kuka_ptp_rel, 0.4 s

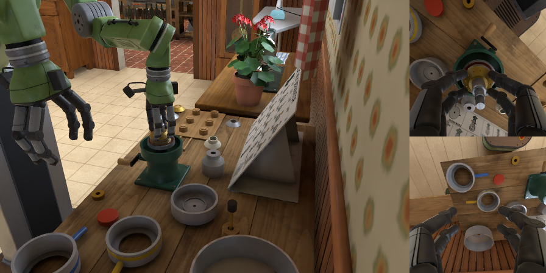R joints 12 24 -28 132 108 165 1, 476 -268 272, 18 1 -98, -6 100 0, 72, tips 18 -44 147, 18 44 147, -18 44 147, -18 -44 147. L joints -20 -4 41 60 42 -121 18, 474 51 149, -3 0 -100, -72 69 2, 34, tips 18 25 146, 18 -26 147, -18 -26 146, -18 27 147. Torso joints 845. Base. Camera 924 -623 574, -37 79 -48, 90 43 1

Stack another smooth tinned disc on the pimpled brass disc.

R: PTP_REL {A1 0.00, A2 -0.02, A3 -0.03, A4 0.07, A5 -0.05, A6 0.05, A7 -0.04}
R: GRIP(71.6)
L: PTP_REL {A1 0.79, A2 -4.47, A3 9.27, A4 1.63, A5 6.48, A6 -10.50, A7 6.31}
L: GRIP(49.9)
L: SET_thumb({thumb_x 0.0, thumb_y 8.0, thumb_z 0.1})
L: SET_index({index_x 0.0, index_y -7.1, index_z 0.1})
L: SET_middle({middle_x 0.0, middle_y -7.3, middle_z 0.1})
L: SET_ring({ring_x 0.0, ring_y 7.0, ring_z -0.8})
